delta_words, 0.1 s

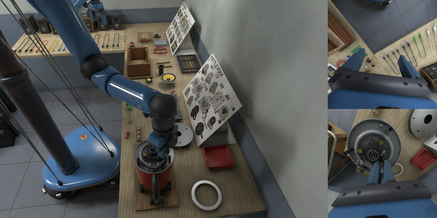R -1 622 409, 0 100 0, 64 0 77, 13. L -447 571 1438, 0 100 0, -80 0 60, 94. Base. Camera 841, 0 70 71, 100 0 0

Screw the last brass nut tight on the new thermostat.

R up 3 away 2 ccw 25 close 1 L right 0 B500500500
